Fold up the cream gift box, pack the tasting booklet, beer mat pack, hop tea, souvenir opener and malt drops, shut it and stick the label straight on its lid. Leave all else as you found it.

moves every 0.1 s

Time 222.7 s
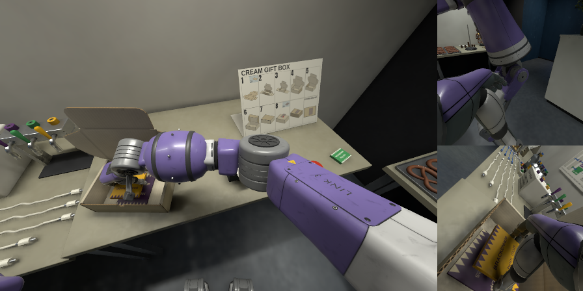C550 R423618306497597522400497500086t514495624i521596626m504597626r488593621e523561292 L405606217503577437402515514096t515522618i521384618m504383619r488382616e377510223 E500550

R500528500e499521488 L483498452488508504500
R500515500 L482496453488508505500
L481494453487509506500
L480493455487510507500
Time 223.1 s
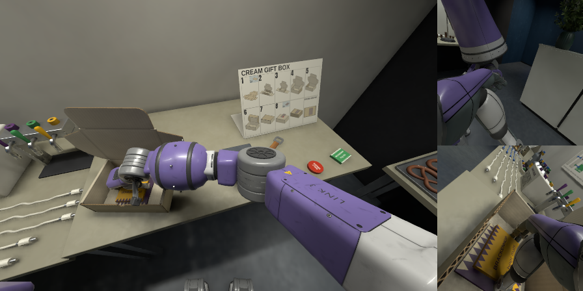C550 R423624306497597522400497500086t514495624i521596626m504597626r488593621e522567289 L396604196489564424404512524096t515522617i521384618m504383619r488382616e377508224 E500550

R501501500 L478489459488510507500
L475484462489511508500
L473477473491513509500
L472470488494513509500
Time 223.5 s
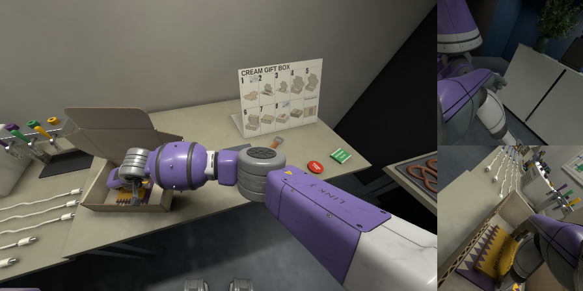C550 R424624306497597522400497500086t514495624i521596626m504597626r488593621e522567289 L384595181468550419408505539096t515522618i521384618m504383619r488382616e378504226 E500550

L476467510499510506500
L481467528503507504500
L487472539507503501500
L493477545509500499500
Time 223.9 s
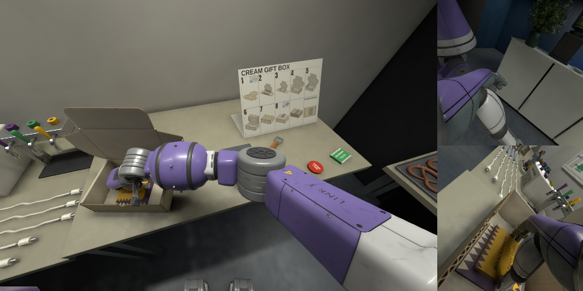C550 R424624306497597522400497500086t514495624i521596626m504597626r488593621e522567289 L376581194460554426412498547096t515522617i521384618m504383619r488382616e384490226 E500550

L496481549511498499500
L499485550512496498500
L502488550513494497500
L504491551514492497500
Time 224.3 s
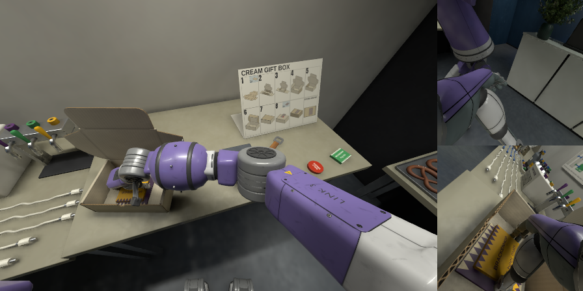C550 R424624306497597522400497500086t514495624i521596626m504597626r488593621e522567289 L377575216466568435409493540096t515522617i521384618m504383619r488382616e388485222 E500550

L505494550515491497500
L507497549516490497500
L508501546516489497500
L509503542515489497500
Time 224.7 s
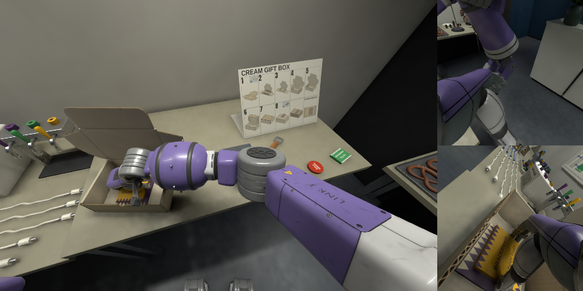C550 R424624306497597522400497500086t514495624i521596626m504597626r488593621e522567289 L380575237478582448403489523096t515522617i521384618m504383619r488382616e386487220 E500550

L510505540515489497500
L510508536515489497500
L511510533516489497500
L512512532516489497500
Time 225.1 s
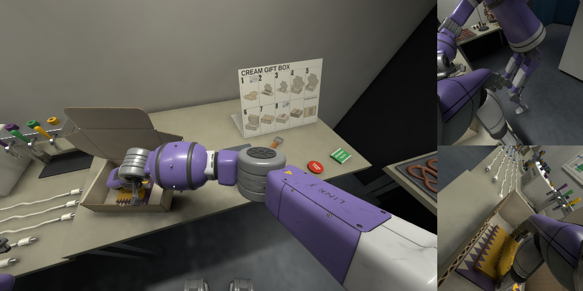C550 R424624306497597522400497500086t514495624i521596626m504597626r488593621e522567289 L385578253489593465401490505096t515522617i521384618m504383619r488382616e384492218 E500550

Rt502520502m500493500 L513514529515488497500
L513516525514488498500
L514519523515489498500
L514522520515489497500e498507494
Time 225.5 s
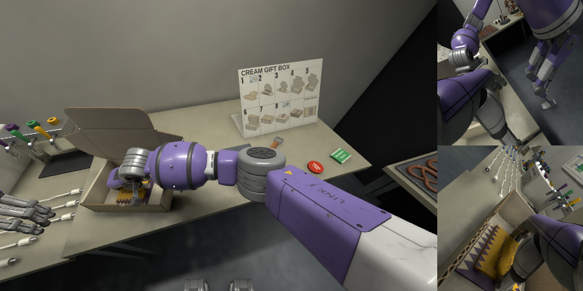C550 R424624306497597522400497500086t514495624i521596626m504597626r488593621e522567289 L392586265497599485401494486096t515522617i521384618m504383619r488382616e382497215 E500550

L515529516515489497500
L514531512513490498500
L509520507509494499500e496512492
hold
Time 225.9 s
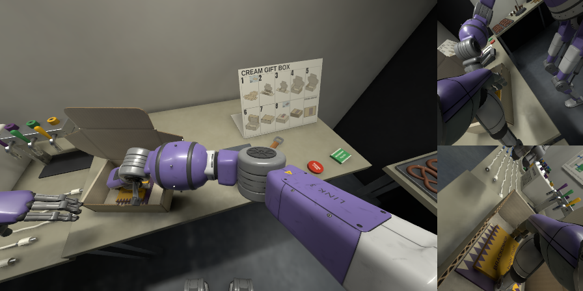C550 R424624306497597522400497500086t514495624i521596626m504597626r488593621e522567289 L396596270500600500403500474096t515522617i521384618m504383619r488382616e381502212 E500550

L500501500
L500501499
Rt502515502i500490501m500495500
Rt501505501i500497501m500498500
Rt500499500i500501500m500501500r500501500
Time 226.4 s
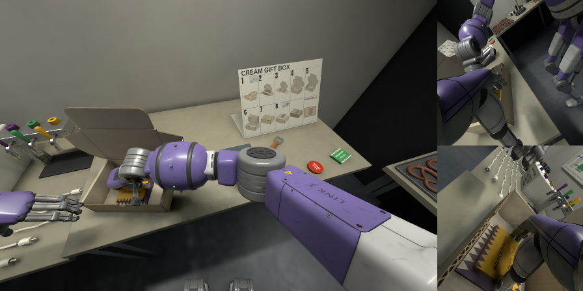C550 R424624306497597522400497500087t514495624i521596626m504597626r488593621e522567289 L396597270500600500403500474096t515522617i521384618m504383619r488382616e380502212 E500550

Rt500499500i500501500m500501500r500502500
Rt500499500i500501500m500502500r500503500
Rt500499500i500502500m500502500r500503500
Rt500495499i500506499m500506500r500507500
Rt501493498i500507498m500506499r500509500
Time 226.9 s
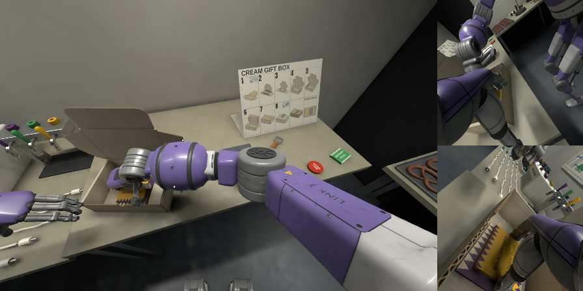C550 R424624306497597522400497500096t514489623i521602625m504603626r488600622e522567289 L396597270500600500403500474096t515522617i521384618m504383619r488382616e380502212 E500550

Ri500505499m500505499r500508500
Rt501499500r500506500
R500497500
R499481500
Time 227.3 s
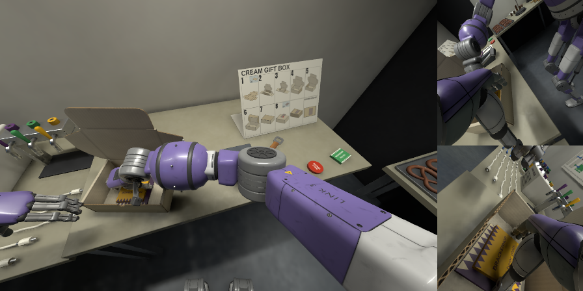C550 R424623306497597522400497500096t515487623i521606624m504606625r488607622e523567289 L396597270500600500403500474096t515522617i521384618m504383619r488382616e380502212 E500550

R499464500
R500457500
R503457500
R514459499499504499500e513480514
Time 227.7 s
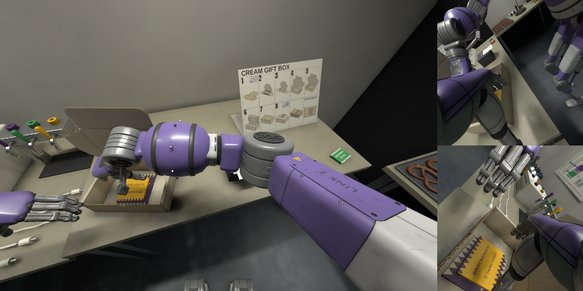C550 R425604306497597522400497500096t515487623i521606624m504606625r488607622e524560293 L396597270500600500403500474096t515522617i521384618m504383619r488382616e380502212 E500550

R526463497498507499500e524474519
R539472497498507499500e536479518
R548483497497507499500e543491512
R553490498497507500500e548498507
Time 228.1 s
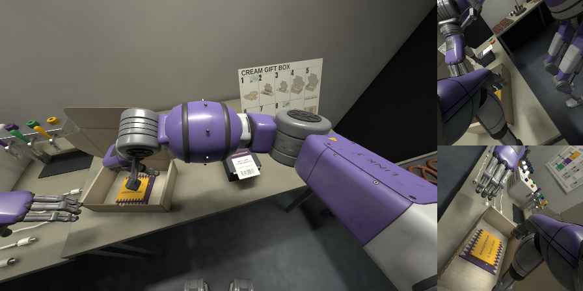C550 R443593304500598520401497511096t515487623i521606624m504606625r488607622e539552300 L396596270500600500403500474096t515522617i521384618m504383619r488382616e380502212 E500550

R553495500498506499500e549500502
R554498501497506499500e550503497
R553500502497506499500e550507493
R553502503498507499500
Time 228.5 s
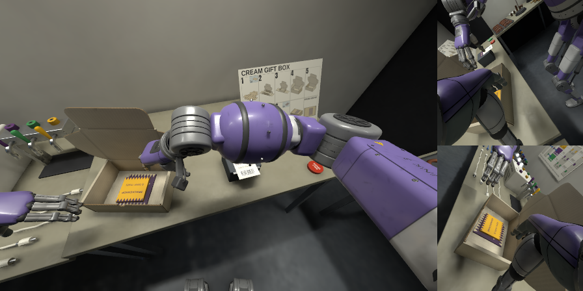C550 R466592305501599517402498521096t515487623i521606624m504606625r488607622e561554299 L396596270500600500403500474096t515522617i521384618m504383619r488382616e380502212 E500550

R554502504498507500500
R555502505498507500500
R555504506498506500500
R553504507498506500500
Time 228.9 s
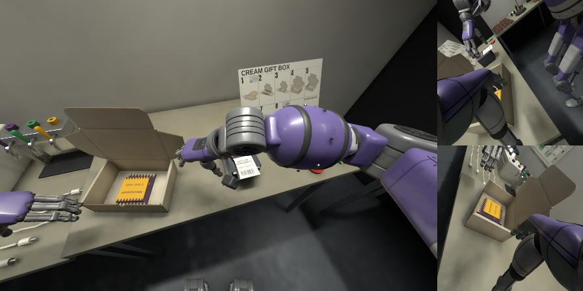C550 R490593307502599514405497530096t515487623i521606624m504606625r488607622e584555291 L396596270500600500403500474096t515522617i521384618m504383619r488382616e380502212 E500550

R553504507498507499500
R552504508498507500500e544488470
R552504509498507500500
R553504510498507500500
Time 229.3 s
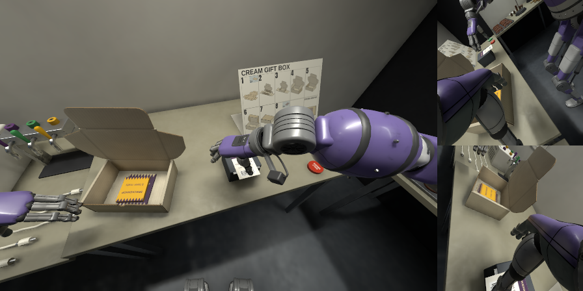C550 R513594311503599512409498541096t515487623i521606624m504606625r488607622e604550278 L396596270500600500403500474096t515522617i521384618m504383619r488382616e380502212 E500550

R553504510498507501500
R552504511498507501500
R553504512499507500500
R553505512499507500500
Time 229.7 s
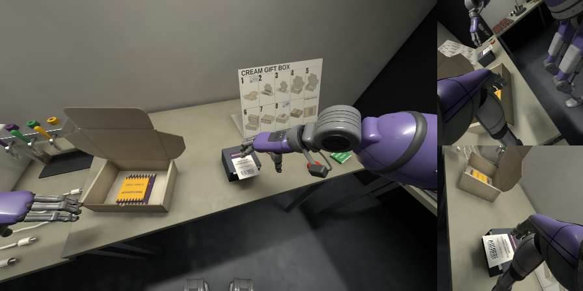C550 R536596315503600509413498550096t515487623i521606624m504606625r488607622e617544261 L396596270500600500403500474096t515522617i521384618m504383619r488382616e380502212 E500550

R552504512499507500500
R551504513499507501500
R552505513499507501500
R552505514499506501500
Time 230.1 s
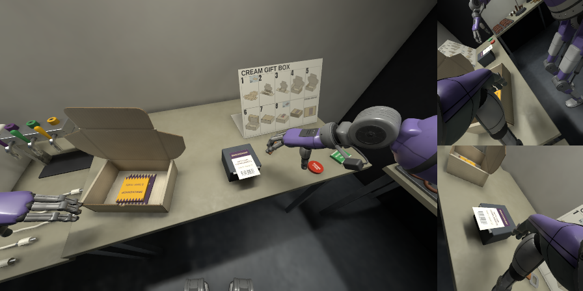C550 R559598321502600507419497559096t515487623i521606624m504606625r488607622e623539249 L396596270500600500403500474096t515522617i521384618m504383619r488382616e380502212 E500550

R553505514499507500500
R552505515499507500500
R551505515499507501500
R551506515499507501500
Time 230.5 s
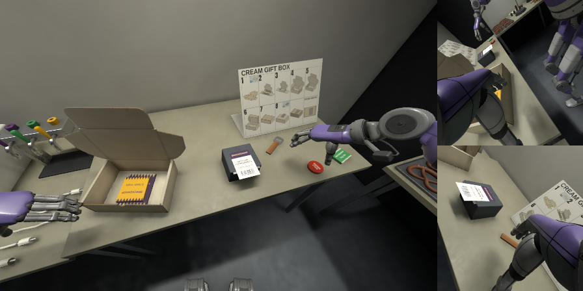C550 R582600327501600506426497567096t515487623i521606624m504606625r488607622e625537243 L396596270500600500403500474096t515522617i521384618m504383619r488382616e380502212 E500550

R550506515499506500500
R552507515499506500500e499499504
R551507515499507501500
R550508516500507501500
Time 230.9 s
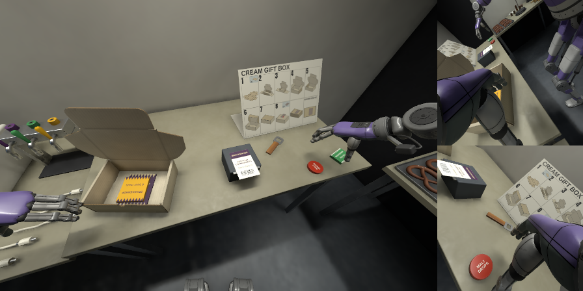C550 R604603334500600504433497574096t515487623i521606624m504606625r488607622e625537245 L396597270500600500403500474096t515522617i521384618m504383619r488382616e380502212 E500550

R549510515499507500500
R550512516499507500500
R548515516499507500500
R543524514499508500500
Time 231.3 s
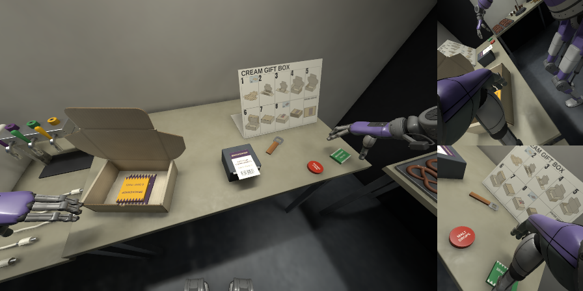C550 R626609341499600503441497580096t515487623i521606624m504606625r488607622e621543254 L396597270500600500403500474096t515522617i521384618m504383619r488382616e380502212 E500550

R536529512499509500500
R521521507
R506507502500502499500
hold
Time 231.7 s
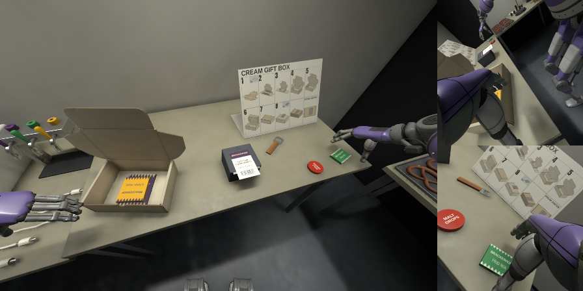C550 R633616343498600502446497584096t515487623i521606624m504606625r488607622e615549263 L396597270500600500403500474096t515522617i521384618m504383619r488382616e380502212 E500550

hold
R500517500t500503501i500497501m500498500r500497500
R500531500t500508501i500492501m500492500r500491500
R500526501t500511501i500489501m500487500r500488500
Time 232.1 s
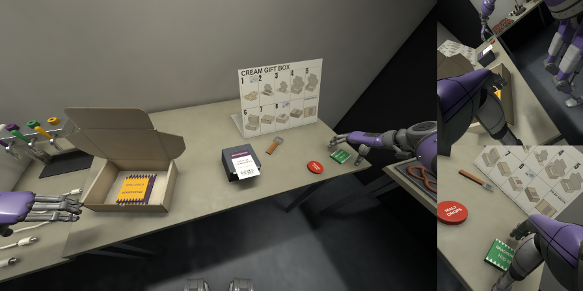C550 R633624343498600502446497584092t515493624i521599626m504601625r488601622e612552265 L396597270500600500403500474096t515522617i521384618m504383619r488382616e380502212 E500550

R501512501t500510500i500489500m500487500r500488500
R500505500t500506500i500497500m500499500r500494500
Rt500508501i500497500m500498500r500494500
Rt500516501i500492501m500495500
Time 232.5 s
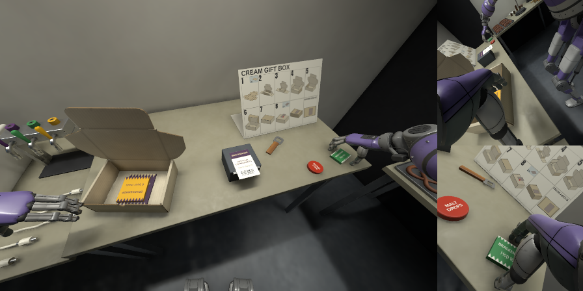C550 R633626343499600502446498584076t515501624i521592626m504593625r488590622e610554268 L396597270500600500403500474096t515522617i521384618m504383619r488382616e380502212 E500550

Rt501523500i500487500m500492500
Rt501521499i500489500m500494500
Rt501513498i500493499m500494499r500494500
Rt501513497i500491498m500490499r500488500
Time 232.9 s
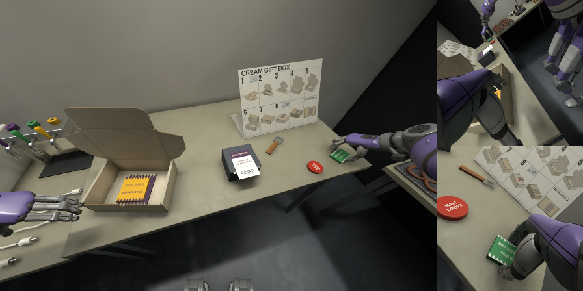C550 R633626343499600502446498584048t515519624i521581625m504584625r488585622e610554267 L396597270500600500403500474096t515522617i521384618m504383619r488382616e380502212 E500550

R500500500t501513497i500489498r500490500
R500494500t501516497i500487498m500492499r500493500
R500486500t501517497m500493500r500498500
R500475500t500518497i500488499r500498499e514483488
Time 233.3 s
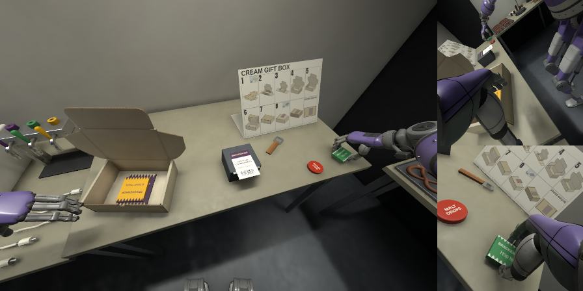C550 R633622343499600502446498584045t516519624i521578625m504579625r488579622e612553265 L396597270500600500403500474096t515522617i521384618m504383619r488382616e380502212 E500550

R500470500r500498499
R500480499
hold
hold
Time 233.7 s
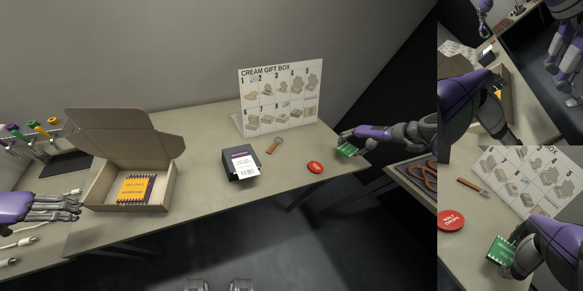C550 R633615343499600502446498584045t516519624i521578625m504579625r487579621e616547262 L396596270500600500403500474096t515522617i521384618m504383619r488382616e380502212 E500550

R498498500
R485486495500498500500
R471475489499497500500
R460476483499498500500
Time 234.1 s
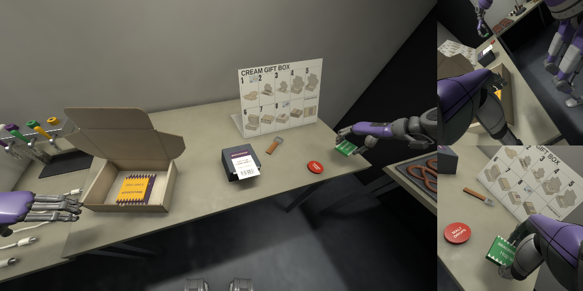C550 R624608340499600501444499583045t515519624i521578625m504579625r487579621e620543255 L396596270500600500403500474096t515522617i521384618m504383619r488382616e380502212 E500550

R454485482499498500500
R451492482
R451495482499499501500
R448496481499498500500
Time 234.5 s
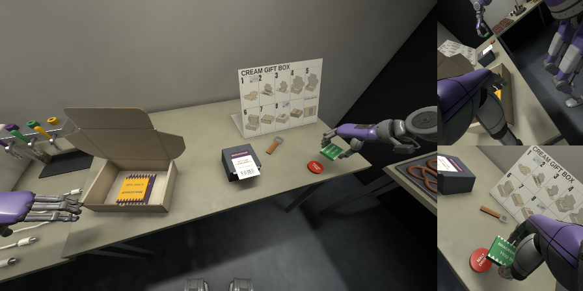C550 R603604332500600500443500582045t515519624i521578625m504579625r487579621e625537244 L396596270500600500403500474096t515522617i521384618m504383619r488382616e380502212 E500550

R448497482499498500500
R450498484
R450499484499499501500
R449499484499499500500
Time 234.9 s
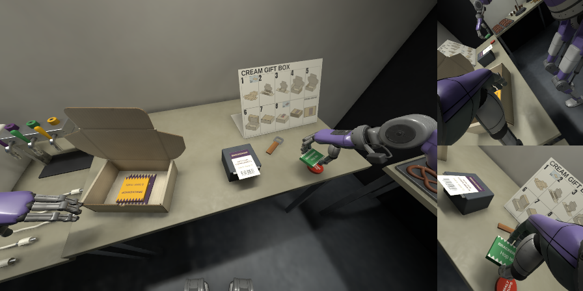C550 R581604324501600499441501581045t515519624i521578625m504579625r487579621e626536241 L396596270500600500403500474096t515522617i521384618m504383619r488382616e380502212 E500550

R448499484499499500500
R449500485e497504512
R449500486500499500500
R448499486500498500500
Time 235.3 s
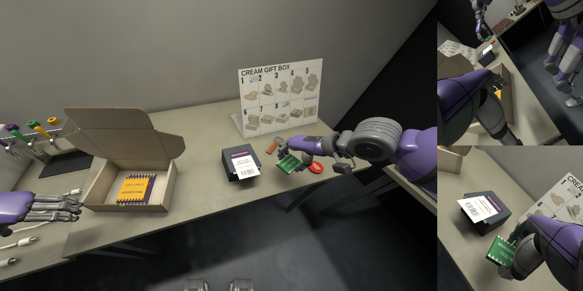C550 R558603318501600499440502580045t515519624i521578625m504579625r487579621e624538246 L396596270500600500403500474096t515522617i521384618m504383619r488382616e380502212 E500550

R448500486
R448500487500498500500
R449500488
R449500489500498500500e479518535
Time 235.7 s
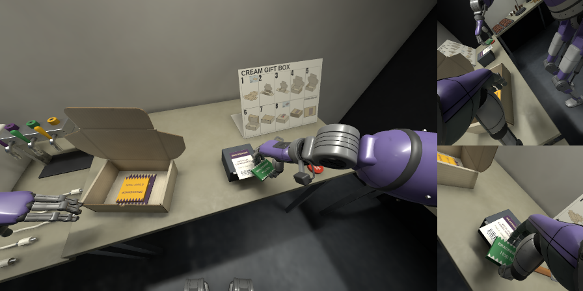C550 R536603312501600499438502578045t515519624i521578625m504579625r487579621e618546258 L396596270500600500403500474096t515522617i521384618m504383619r488382616e380502212 E500550

R448499489500498500500
R448498490500498500500
R447499490501497500500
R448499491501497500500
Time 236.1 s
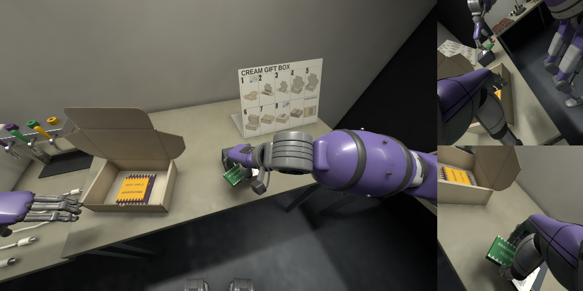C550 R513603308502600500435501576045t515519624i521578625m504579625r487579621e605555274 L396596270500600500403500474096t515522617i521384618m504383619r488382616e380502212 E500550

R448499491500497500500e456516533
R447498492500497500500m501494498e452513532
R447497494501497501500e450511528
R448498495501496501500e450509522
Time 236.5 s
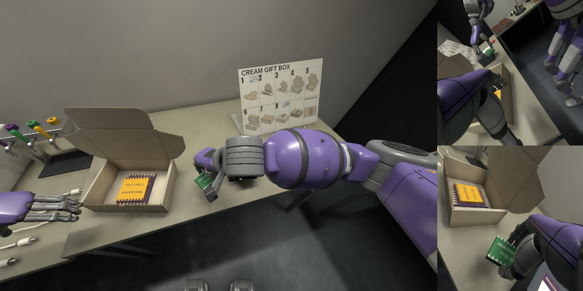C550 R490602304502600500432501573045t515519624i521578625m505578625r487579621e584562288 L396596270500600500403500474096t515522617i521384618m504383619r488382616e381502212 E500550

R447497495501496501500e448507519
R448497496501496500500e449504515
R448497497501495500500e449502512
R447496498501495501500e450500509
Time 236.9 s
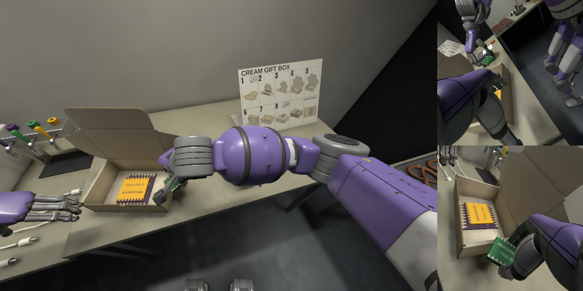C550 R466601303502600501427501568045t515519624i521578625m505578625r487579621e561564295 L396597270500600500403500474096t515522617i521384618m504383619r488382616e380502212 E500550

R448497499501495502500e452499505
R448497500501494502500e454496502
R448497501500493502500e455487503
R448499503500493501500e457481503
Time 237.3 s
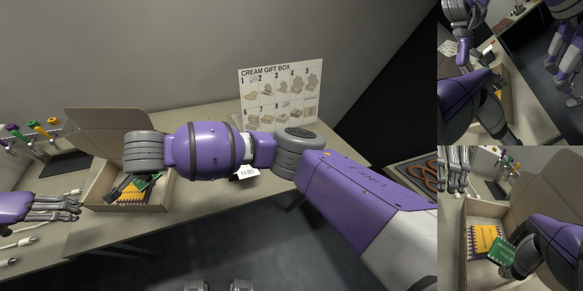C550 R443600303500600501421499561045t515519624i521578625m505578625r487579621e540561297 L396596270500600500403500474096t515522617i521384618m504383619r488382616e380502212 E500550

R448502505501492502500e457486497
R453511506500491502500e462497491
R461520506500491502500e469504488
R478527504e482510489
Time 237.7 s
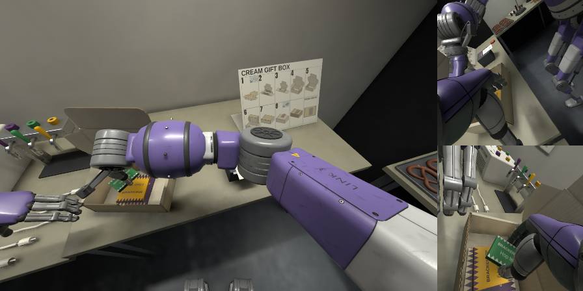C550 R424606305499600501414498551045t515519624i521578625m505578625r487579621e522558294 L396597270500600500403500474096t515522617i521384618m504383619r488382616e380502212 E500550

R493531503e495518490
R500532502e501521490
R501530501500500501500
R501523500
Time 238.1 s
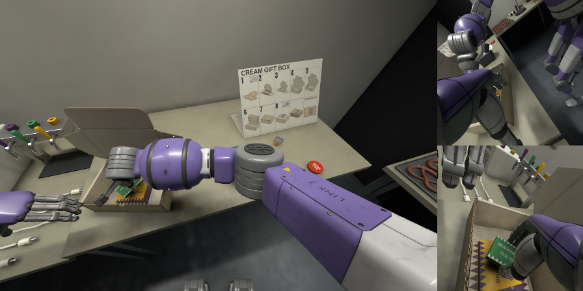C550 R423619305498600501414498550045t515519624i521578625m505578625r487579621e520565289 L396596270500600500403500474096t515522617i521384618m504383619r488382616e380502212 E500550

R501513500
R501506500
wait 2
Rt500514497i499492499m500495499r501499500
Rt500505500i500497500m500498500r500499500
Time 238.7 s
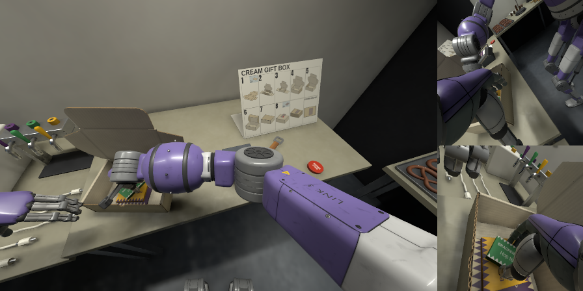C550 R423621305498600501414497550045t515518624i521578625m504578625r488579621e521567288 L396596270500600500403500474096t515522617i521384618m504383619r488382616e380502212 E500550

Rt500499500i500501500m500501500r500501500
Rt500499500i500501500m500501500
Rt500499500i500502500m500502500r500502500
Rt500498500i500502500m500502500r500503500
Rt500493500i500505500m500506500r500506500
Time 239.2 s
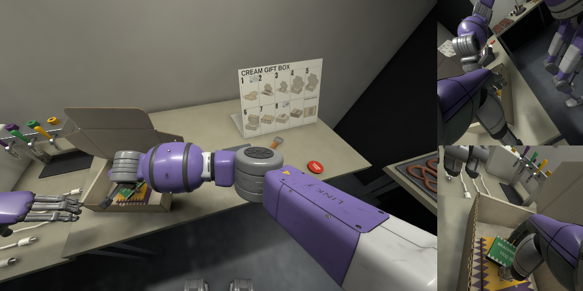C550 R423621305498600501414497551050t516516624i521581625m504581625r488582621e521567288 L396596270500600500403500474096t515522617i521384618m504383619r488382616e380502212 E500550

Rt500489500i500506500m500507500r500506500
Rt499489500i500504500m500504500r500503500
Rt499492499i500501500m499500500
R500498500m500499500
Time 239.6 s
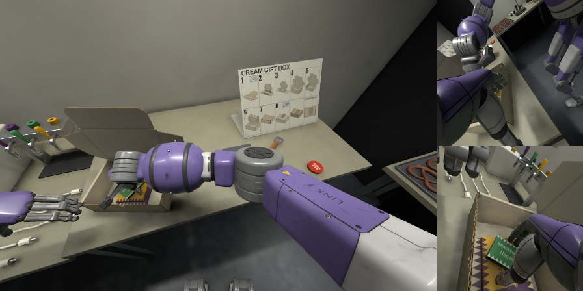C550 R424621305498600501414497551067t515504624i521586625m504586625r488586621e521567288 L396596270500600500403500474096t515522617i521384618m504383619r488382616e380502212 E500550

R500485500t500499500
R499470500t500503500
R499464500t500504501
R503466499e503483510
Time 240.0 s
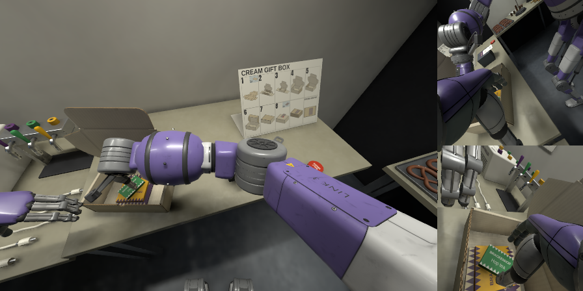C550 R423609305497600501414497551064t515507624i521586625m504586625r488586621e521563291 L396596270500600500403500474096t515522617i521384618m504383619r488382616e380502212 E500550

R517470495503500500500
R533476492506499500500t500501500
R544486490506499500500
R550495490506499500500e547502509
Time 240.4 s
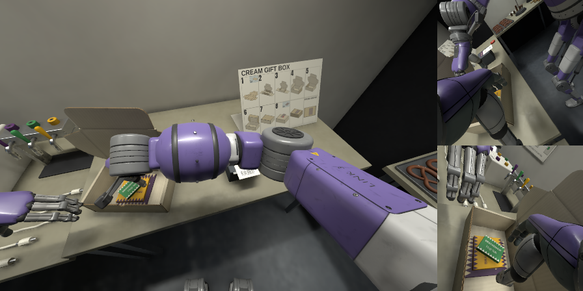C550 R439600302497599510413492549063t515508625i521586625m504586625r488586621e534560296 L396596270500600500403500474096t515522617i521384618m504383619r488382616e380502212 E500550

R551501492506499499500e547502506
R551503495505499498500e547502502
R551503497504499498500e548500499
R552504499504499498500e550498496
